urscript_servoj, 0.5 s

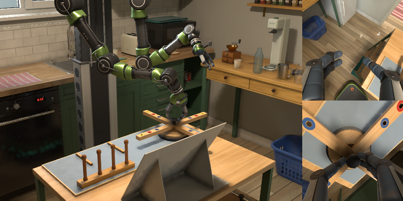R joints -34 29 62 12 -62 157, 564 124 102, -9 -12 -99, -58 -80 16, 26, tips 0 -23 144, 12 19 146, -12 23 147. L joints 45 -2 133 44 -97 90, 448 464 312, 45 36 -82, 62 -78 0, 49, tips 0 34 145, 12 -33 147, -12 -32 146. Torso joints 786. Base. Camera 1964 -977 847, -78 53 -34, 56 83 0
servoj([-0.5994, 0.5075, 1.0755, 0.2040, -1.0745, 2.7434]) # right
rq_move(202) # right
set_thumb([0.000, -0.023, 0.144]) # right
set_index([0.012, 0.019, 0.146]) # right
set_middle([-0.012, 0.023, 0.147]) # right
servoj([0.7814, -0.0341, 2.3153, 0.7691, -1.6998, 1.5703]) # left
rq_move(156) # left
set_thumb([0.000, 0.034, 0.145]) # left
set_index([0.012, -0.033, 0.147]) # left
set_middle([-0.012, -0.032, 0.146]) # left
set_torso([0.786])
set_base([0.000, 0.000, 0.0000])

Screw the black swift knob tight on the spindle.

servoj([-0.6059, 0.5041, 1.0843, 0.1746, -1.0731, 2.7945]) # right
rq_move(229) # right
set_index([0.012, 0.018, 0.146]) # right
set_middle([-0.012, 0.022, 0.147]) # right
servoj([0.7842, -0.0341, 2.3151, 0.7712, -1.7007, 1.5689]) # left
rq_move(155) # left
set_base([0.000, 0.000, 0.0005])
